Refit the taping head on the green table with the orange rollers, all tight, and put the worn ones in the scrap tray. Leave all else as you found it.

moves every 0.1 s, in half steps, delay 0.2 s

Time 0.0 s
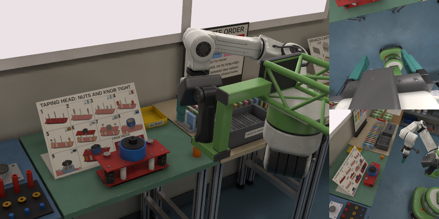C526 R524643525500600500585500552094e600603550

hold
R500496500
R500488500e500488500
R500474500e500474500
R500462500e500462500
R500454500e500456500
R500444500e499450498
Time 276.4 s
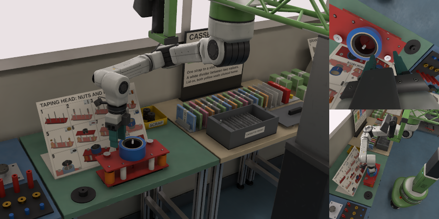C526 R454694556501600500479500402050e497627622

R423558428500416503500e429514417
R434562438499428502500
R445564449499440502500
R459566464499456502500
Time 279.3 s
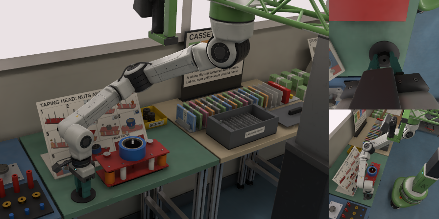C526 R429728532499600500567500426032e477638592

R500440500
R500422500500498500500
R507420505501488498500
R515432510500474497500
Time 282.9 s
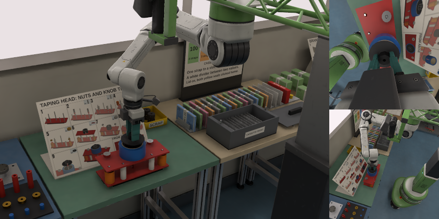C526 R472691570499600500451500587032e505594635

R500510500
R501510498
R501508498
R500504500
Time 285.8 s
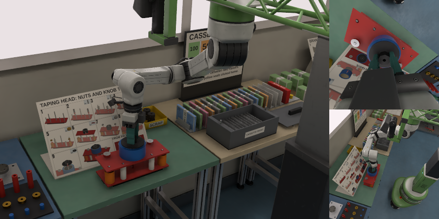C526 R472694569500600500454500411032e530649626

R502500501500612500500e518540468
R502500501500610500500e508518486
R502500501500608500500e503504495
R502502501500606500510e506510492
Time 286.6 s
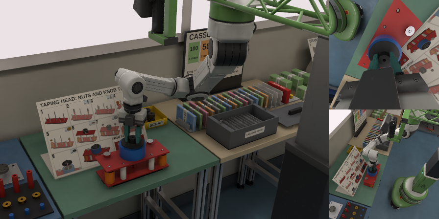C526 R472694569500600500404500528032e535660618

R500500500
hold
R500498500500470500500
R500498500500424500500
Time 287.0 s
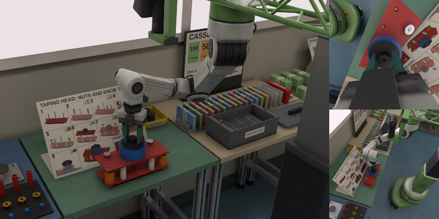C526 R472695570500600500404500528042e535660618

R500498500500394500500
R500500500500384500500
R500500497500382500500
R500498500500382500500
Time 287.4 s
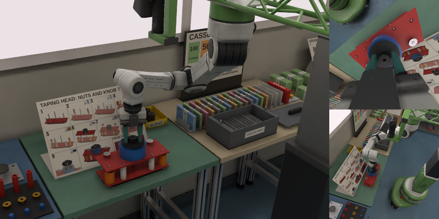C526 R472695570500600500407500463042e531649626

R500498500500384500500e478442528
R500498500500384500500
R501500498498384499500
R500500500498384499500
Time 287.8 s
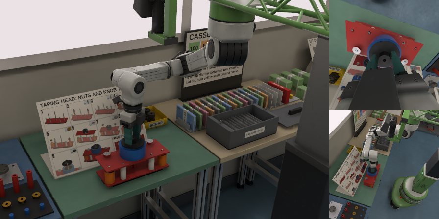C526 R472695569500600501466501406042e525636633

R500498500500384500500e477448515
R500498500500382500500
R501498498500382500500
R500498500500384500500
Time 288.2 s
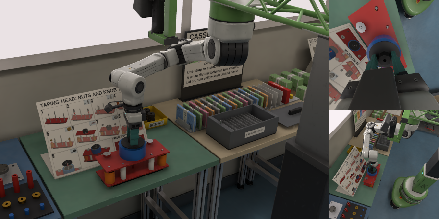C526 R472695569500600501548500412042e519624636

R500500500498384499500
R500500500498384499500e479454502
R500498500500382500500
R501498498500382500500
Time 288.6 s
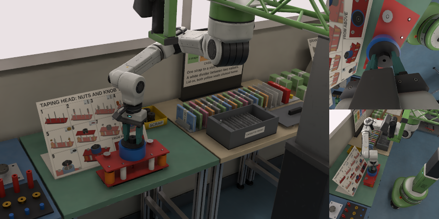C526 R472695569500600500597500477042e513613637

R500500500500384500500
R500500500500384500500e481464496
R500498500500382500500
R501498498500382500500
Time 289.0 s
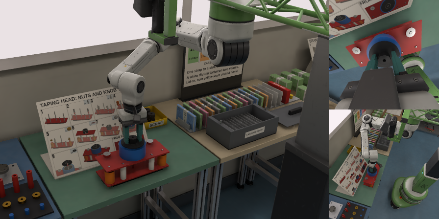C526 R472695570500600500581500558042e508604636

R500498500500384500500
R500500500500384500500
R500500500500384500500
R501500498501382498460
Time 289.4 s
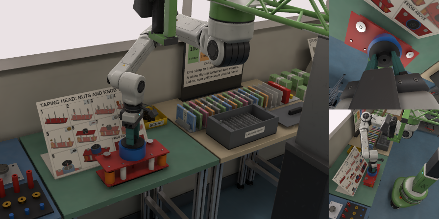C526 R472694569499600500511500599042e504595634

R500498500501412498460
R500498500500458500460
hold
hold
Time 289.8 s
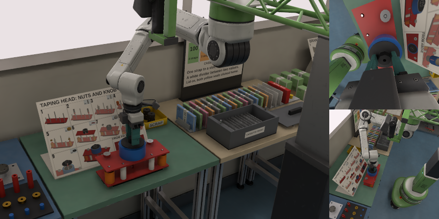C526 R472694569500600500452500588042e500590632

R500500500500500500463
hold
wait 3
R500500500500546500500e511520508
R500500500500594500500
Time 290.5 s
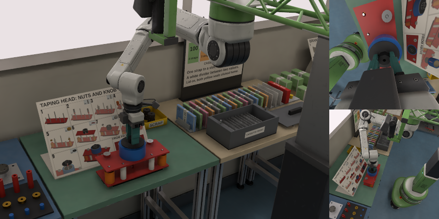C526 R472694569500600500452500587033e500590632

R500500500500616500500
R501500498500618500500
R501500498500618500500
R501500498500616500500
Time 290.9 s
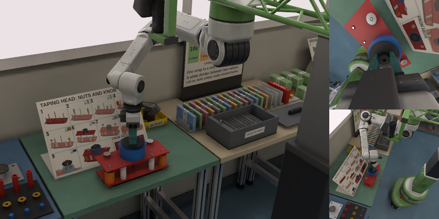C526 R472694569500600500513500599033e504597634

R500500500500616500500
R500500500500618500500
R500500500499618502500e530552506
R500500500499616502500
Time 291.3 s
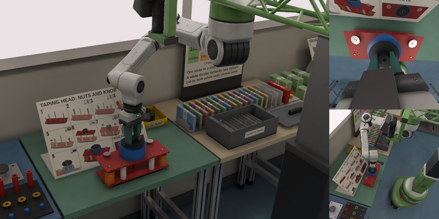C526 R472694569500600500583500556033e509604636

R500500500499616502500
R500500500499618502500
R500500500499618502500
R500500500499616502500
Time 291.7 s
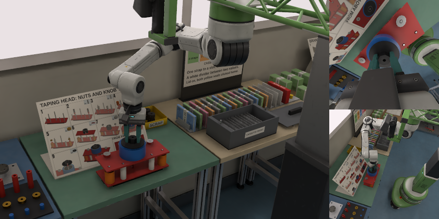C526 R472694569500600500597500475033e514615637

R500500500499616502500
R500500500500618500500e530558492
R500500500500618500500
R500500500499616502500
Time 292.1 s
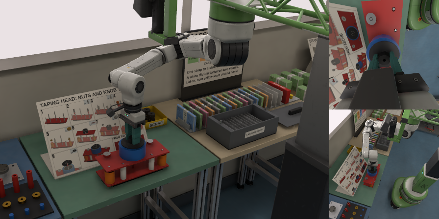C526 R472695569500600500546500411033e520625636

R500500500500616500500
R500500500500618500500e529564476
R500500500500618500500
R500500500500616500500
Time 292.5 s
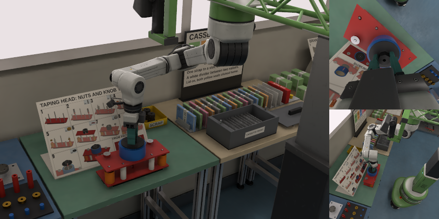C526 R472695569500600500463500407033e526638632

R500500500500616500500
R500500500500618500500e526566460
R500500500500618500500
R500500500500608500510
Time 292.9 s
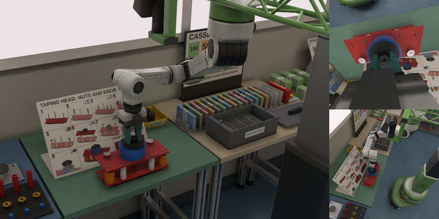C526 R472695569500600500406500466033e531651625

R500500500500570500509
hold
hold
R501500498500492500500
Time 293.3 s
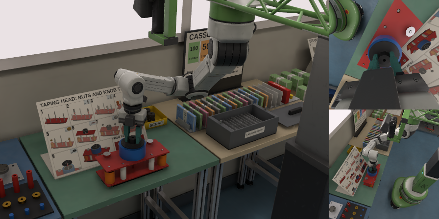C526 R472695570500600500404500528039e534659619

R501498498500452500500
R498498499500410500500
R500500500500388500500e477440543
R501500498500382500500
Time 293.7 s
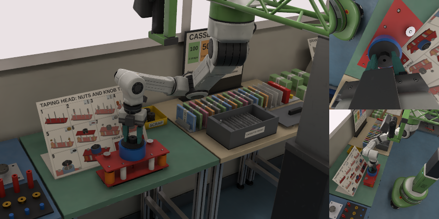C526 R472695569500600500400500506042e532653623

R500498500500382500500
R500498500500384500500e475440531
R500500500500384500500
R501500498498384499500
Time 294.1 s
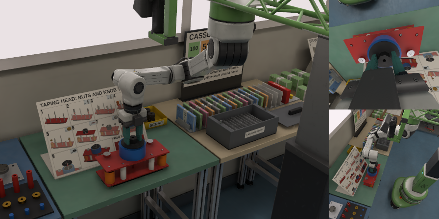C526 R472695569500600501429500429042e527640631

R500498500498384499500
R500498500500382500500e477444518
R500500500500382500500
R501500498500384500500
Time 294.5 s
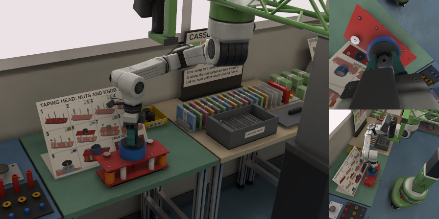C526 R472695569500600500505500400042e521628635

R500500500500384500500
R500498500500382500500e478452507
R500498500500382500500
R501498498498384499500
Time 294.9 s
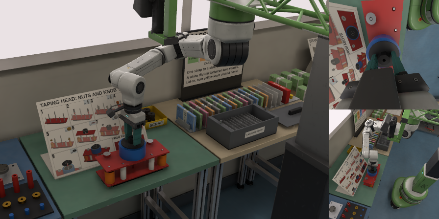C526 R472695569500600501578501438042e515617637

R500500500498384499500
R500500500500384500500
R502500501500382500500
R500498500500382500500
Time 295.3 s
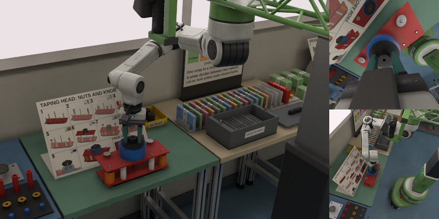C526 R472695569500600500598500518042e510606636

R500498500500384500500e482464494
R501498498500384500500
R501500498500382500500
R500500500500382500500
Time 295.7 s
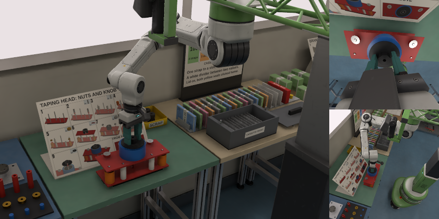C526 R472695569500600500552500585042e505598635

R500500500500384500500
R500498500500392500460
R500498500500430500460
R500498500500472500460
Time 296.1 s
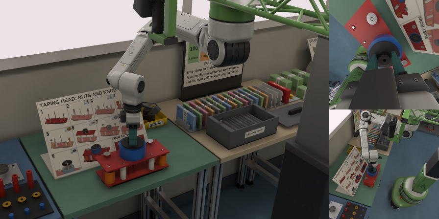C526 R472695569500600500471500596042e501590632

R502500501
hold
R500500500500500500465
hold
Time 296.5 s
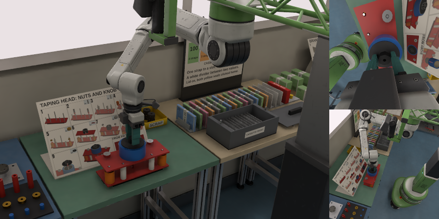C526 R472695569500600500451500587033e500589632

hold
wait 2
R500500500500548500500
R500500500500594500500e516534512
R500500500500616500500
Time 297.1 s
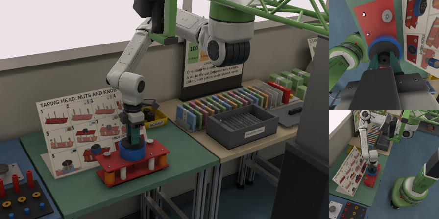C526 R472695569500600500462500593032e501590632

R500500500500616500500
R500500500500618500500
R500500500500618500500
R500500500500618500500
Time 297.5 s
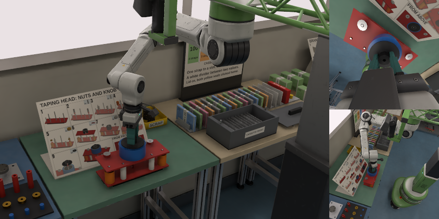C526 R472695569500600500544500590032e505598635

R500500500500616500500
R500500500500616500500
R500500500498618499500e528550505
R500500500499618502500
